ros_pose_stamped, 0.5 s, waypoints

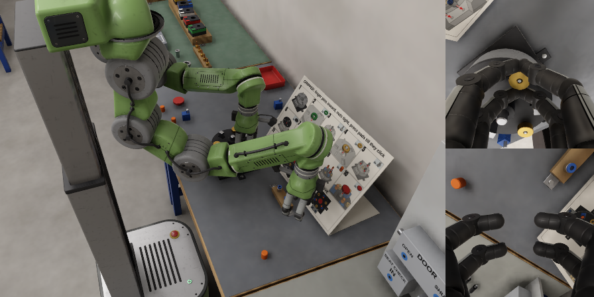R 425 -399 123, 0 0 -100, 76 65 0, 29, tips 18 -23 130, 18 23 131, -18 23 131, -18 -23 130. L 390 -103 102, 0 0 -100, -60 -80 0, 0, tips 19 4 146, 18 -6 146, -18 -5 147, -18 6 146. Base. Camera 8 -968 1012, 24 68 -70, 94 -34 -1
right_pose: {position: {x: 0.4248, y: -0.3987, z: 0.1232}, orientation: {x: -0.418, y: -0.908, z: 0.000, w: 0.002}}
right_gripper: {position: 0.0292}
right_thumb: {thumb_x: 0.0185, thumb_y: -0.0226, thumb_z: 0.1304}
right_index: {index_x: 0.0184, index_y: 0.0226, index_z: 0.1309}
right_middle: {middle_x: -0.0184, middle_y: 0.0227, middle_z: 0.1308}
right_ring: {ring_x: -0.0184, ring_y: -0.0225, ring_z: 0.1304}
left_pose: {position: {x: 0.3904, y: -0.1035, z: 0.1020}, orientation: {x: 0.949, y: -0.314, z: 0.000, w: 0.001}}
left_gripper: {position: 0.0000}
left_thumb: {thumb_x: 0.0191, thumb_y: 0.0043, thumb_z: 0.1459}
left_index: {index_x: 0.0184, index_y: -0.0062, index_z: 0.1464}
left_middle: {middle_x: -0.0184, middle_y: -0.0046, middle_z: 0.1466}
left_ring: {ring_x: -0.0184, ring_y: 0.0058, ring_z: 0.1462}
base: {forward: 0.0000, left: 0.0000, turn_left: 0.000}

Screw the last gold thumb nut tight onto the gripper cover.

right_pose: {position: {x: 0.4249, y: -0.3991, z: 0.1230}, orientation: {x: -0.418, y: -0.908, z: 0.000, w: 0.002}}
right_gripper: {position: 0.0290}
right_thumb: {thumb_x: 0.0185, thumb_y: -0.0230, thumb_z: 0.1307}
right_index: {index_x: 0.0184, index_y: 0.0230, index_z: 0.1313}
right_middle: {middle_x: -0.0184, middle_y: 0.0229, middle_z: 0.1300}
right_ring: {ring_x: -0.0184, ring_y: -0.0222, ring_z: 0.1307}
left_pose: {position: {x: 0.3902, y: -0.1041, z: 0.1021}, orientation: {x: 0.783, y: -0.622, z: 0.002, w: 0.000}}
left_thumb: {thumb_x: 0.0187, thumb_y: -0.0074, thumb_z: 0.1400}
left_index: {index_x: 0.0184, index_y: 0.0138, index_z: 0.1363}
left_middle: {middle_x: -0.0184, middle_y: 0.0159, middle_z: 0.1357}
left_ring: {ring_x: -0.0184, ring_y: -0.0140, ring_z: 0.1361}
base: {forward: -0.0002, left: 0.0001, turn_left: 0.000}
